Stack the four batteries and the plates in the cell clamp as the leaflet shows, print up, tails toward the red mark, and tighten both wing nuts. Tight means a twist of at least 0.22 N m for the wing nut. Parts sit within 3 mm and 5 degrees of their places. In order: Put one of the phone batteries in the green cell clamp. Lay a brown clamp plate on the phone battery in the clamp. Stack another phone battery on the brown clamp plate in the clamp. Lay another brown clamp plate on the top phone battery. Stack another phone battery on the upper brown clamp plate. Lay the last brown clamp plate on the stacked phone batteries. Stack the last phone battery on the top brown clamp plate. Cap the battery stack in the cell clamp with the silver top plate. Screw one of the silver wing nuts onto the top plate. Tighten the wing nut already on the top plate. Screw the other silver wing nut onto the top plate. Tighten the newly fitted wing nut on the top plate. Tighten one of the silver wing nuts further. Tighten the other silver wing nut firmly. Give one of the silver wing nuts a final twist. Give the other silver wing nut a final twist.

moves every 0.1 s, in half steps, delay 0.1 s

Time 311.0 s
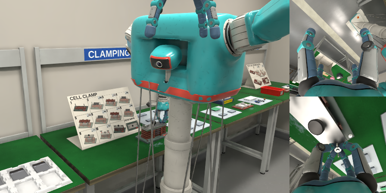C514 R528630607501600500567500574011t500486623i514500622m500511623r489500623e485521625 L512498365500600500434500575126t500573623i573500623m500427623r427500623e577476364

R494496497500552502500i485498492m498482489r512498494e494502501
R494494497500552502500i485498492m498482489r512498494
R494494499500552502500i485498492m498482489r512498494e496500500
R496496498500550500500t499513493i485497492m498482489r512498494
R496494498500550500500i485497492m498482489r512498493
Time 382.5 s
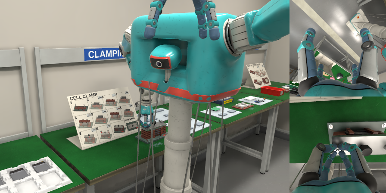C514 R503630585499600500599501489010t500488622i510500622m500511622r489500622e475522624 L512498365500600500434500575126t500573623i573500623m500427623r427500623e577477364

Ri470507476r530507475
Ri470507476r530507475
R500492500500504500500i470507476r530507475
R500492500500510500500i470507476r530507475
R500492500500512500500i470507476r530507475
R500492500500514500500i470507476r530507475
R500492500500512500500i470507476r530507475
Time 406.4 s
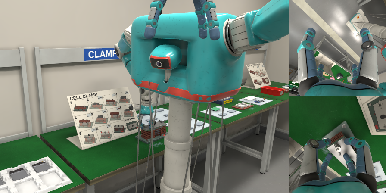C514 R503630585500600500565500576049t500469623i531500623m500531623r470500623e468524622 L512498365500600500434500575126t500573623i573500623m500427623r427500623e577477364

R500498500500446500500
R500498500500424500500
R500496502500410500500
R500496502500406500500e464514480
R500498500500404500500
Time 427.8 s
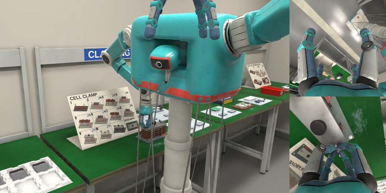C514 R503630586499600500440500420009t500490621i512500622m500512622r490500623e452532611 L512498365500600500434500575126t500573623i573500623m500427623r427500623e577477364

R498494500500512500500
R498494500500510500500
hold
R498494500500506500500
R498494500500506500500i469501474r534501472
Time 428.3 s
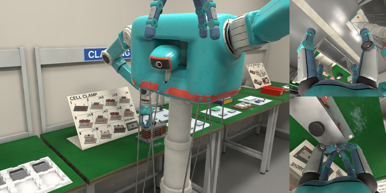C514 R503630586500600500435500424009t500490621i512500622m500512622r489500623e452532612 L512498365500600500434500575126t500573623i573500623m500427623r427500623e577477364

R498494500500506500500i469501475r534501472
R498494500500506500500i469501475r534501472
R498494500500506500500i469501475r534501472
R498494500500506500500i469501475r534501472
R498494500500506502500i469501475r534501472
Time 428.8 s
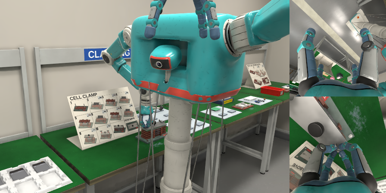C514 R503630586500600500432500426009t500490621i512500622m500512622r489500623e452532612 L512498365500600500434500575126t500573623i573500623m500427623r427500623e577477364

R498494500500506502500i469501475r534501472
R498494500500506500500i469501475m500468473r534501472
R498494500500508500500i469501475r534501472
R498496500500512500500i469501475r534501472
R498496500500514500500i469501475r534501472
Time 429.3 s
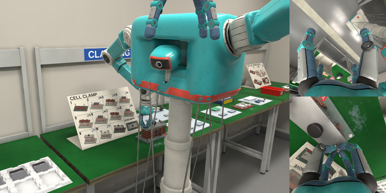C514 R503630586500600500430500429009t500490621i512500622m500512622r489500623e452531612 L512498365500600500434500575126t500573623i573500623m500427623r427500623e577477364

R498496500500514500500i469501475r534501471
R498496500500514500500i469501475r534501471
R498494500500514500500i469501475r534501471
R498494500500514502500t500520486i469501475r534501471
R498494500500512502500i469501475r534501471
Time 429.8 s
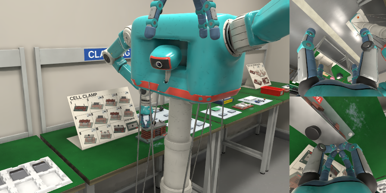C514 R503630586500600500422500437009t500490621i512500622m500512622r489500623e453531613 L512498365500600500434500575126t500573623i573500623m500427623r427500623e577477364

R498494500498510500500i469501475r534501471
Ri469501475r534501471
Ri469501475r534501471
Ri469501475r534501471
Ri469501475r534501471
Ri469501475m499468473r534501471
Ri469501475m499468473r534501471
Ri469501475m499468473r534501471
Ri469501475m499468473r534501471
Ri469501475m499468473r534501471
Ri469501475m499468473r534501471
Ri469501475m499468473r534501471
Ri469501475m499468473r534501471
R498494500500504500500i469501475m499468473r534501471
R498494500500510500500i469501475m499468473r534501471
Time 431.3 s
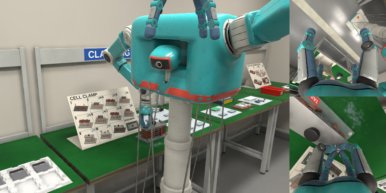C514 R503630586500600500419500442009t500490621i512500622m500512622r489500623e454531613 L512498365500600500434500575126t500573623i573500623m500427623r427500623e577477364

R498494500500514502500i469501476m499468473r534501471
R498494500500514502500i469501476m499468473r534501471
R498494502500514500500i470501476m499468473r534501471
R498494502500514500500i470501476m499468473r534501471
R498494500500514500500i470501476m499468473r534501471
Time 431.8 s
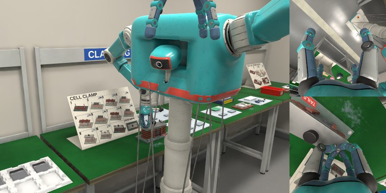C514 R503630586500600500413500450009t500490621i512500622m500512622r489500623e454530614 L512498365500600500434500575126t500573623i573500623m500427623r427500623e577477364

R498494500500514502500i470501476m498468473r534501471
R498494500500514502500i470501476m498468473r534501471
R498494502500514500500i470501476m498468473r534501471
R496494502500514500500t499520486i470501476m498468473r534501471
R496494500500514500500t499520486i470501476m498468473r534501470
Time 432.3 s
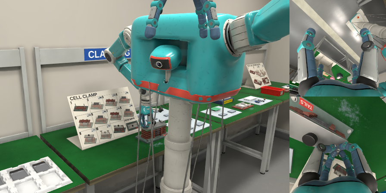C514 R503630586500600500409500459009t500490621i512500622m500512622r489500623e455530614 L512498365500600500434500575126t500573623i573500623m500427623r427500623e577477364

R498494500500514502500t499520486i470501476m498468473r534501470
R498494502500514502500t499520486i470501476m498468473r535501470
R496494502500514500500t499520486i470501476m498468473r535501470
R498494500500514500500t499520486i470501476m498468473r535501470
R498494500500516502500t499520486i470501476m498468473r535501470
